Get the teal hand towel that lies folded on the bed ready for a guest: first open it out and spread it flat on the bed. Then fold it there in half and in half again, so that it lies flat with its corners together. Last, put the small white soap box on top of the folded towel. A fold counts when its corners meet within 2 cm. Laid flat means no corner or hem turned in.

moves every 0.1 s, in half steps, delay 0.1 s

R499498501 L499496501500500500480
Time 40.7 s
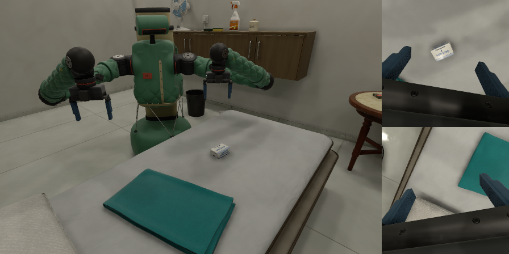C526 R406581437499600500600501505111e320576513 L532586510500600500600500506110e613583589

L499500496500504500500
R499496501 L500506489500510500500e499498496
L500512480500516500500e497490492
L499516470499522499500e497484489
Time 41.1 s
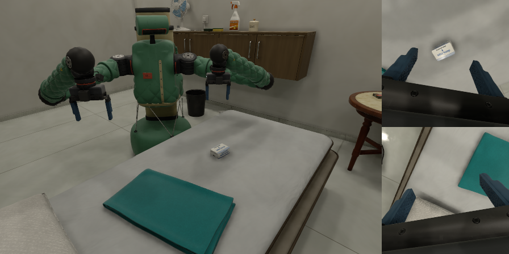C526 R406581437499600500600501505111e320576513 L532587508500600500600500501090e613583589

L500526463499528499500e497482489
L504534462499530501500e500476494
L509540466499532501500e499484496
L509542469500534500500e497506494
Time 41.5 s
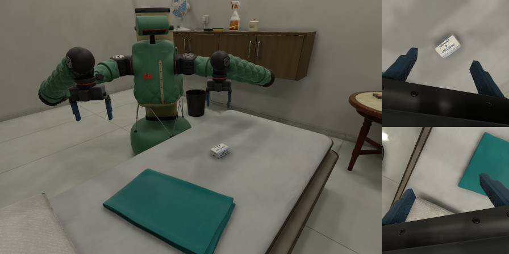C526 R406581437499600500600501505111e320576513 L532593501500600500598500482090e614578588

L506548472500534500500
L506556475499534499500
L504554473497534500500
L503554475499532501500
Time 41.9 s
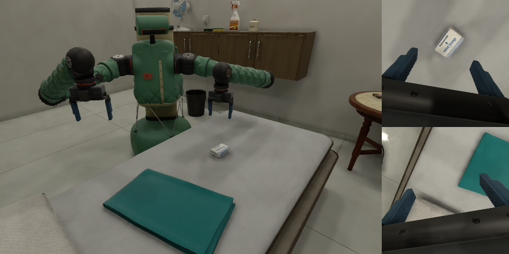C526 R406581437499600500600501505111e320576513 L534606494500600500589500455090e613580587

L501556476500532500500
L499558482499534499500
L499562484497532500500
L499568487499532501500
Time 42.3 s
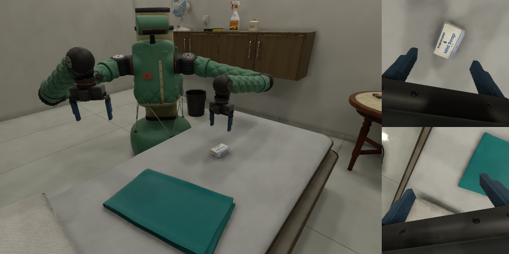C526 R406581437499600500600501505111e320576513 L535617489500600500577500436090e612584586

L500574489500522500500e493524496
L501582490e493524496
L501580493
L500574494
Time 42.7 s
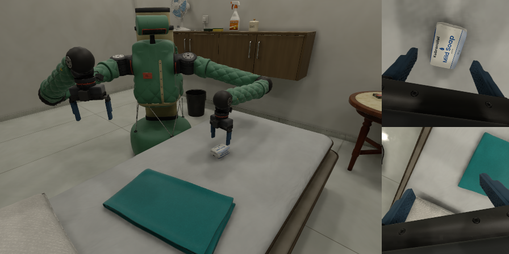C526 R406581437499600500600501505111e320576513 L535637486499600500566501425090e611589586

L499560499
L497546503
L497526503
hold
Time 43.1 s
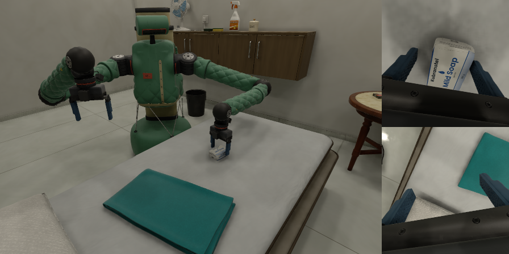C526 R406581437499600500600501505111e320576513 L535650486499600500566501425090e610594587

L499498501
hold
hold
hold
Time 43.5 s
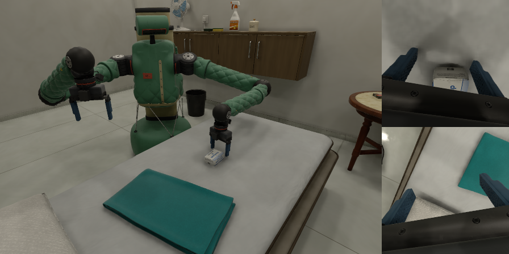C526 R406581437499600500600501505111e320576513 L535651486499600500566500425090e610595587

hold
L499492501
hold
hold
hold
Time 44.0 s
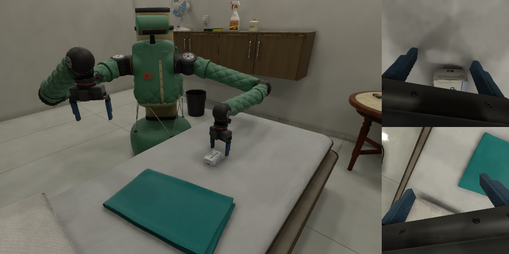C526 R406581437499600500600501505111e320576513 L534650486499600500566500425090e610594587

L499496499500498500510
L499496493500492500500
L494496486499488499500
L492496480499484499500
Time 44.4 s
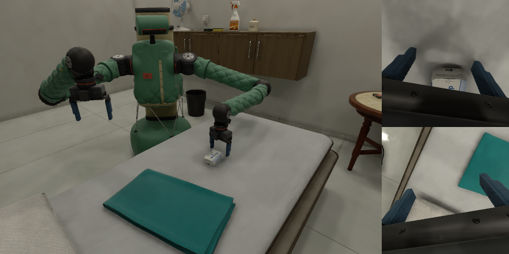C526 R406581437499600500600501505111e320576513 L534650485499600500569500428100e610595586

L486494475500482500500
L484494470500482500500
L480496466500488500500
L476498465500492500500
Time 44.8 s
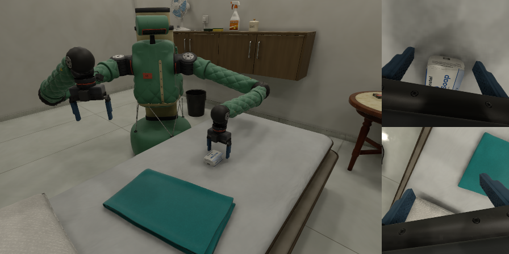C526 R406581437499600500600501505111e320576513 L532650480499600500577500436100e607596581

L476498467500494500500
L477498472499496499500
L480498477499496499500
L486498486
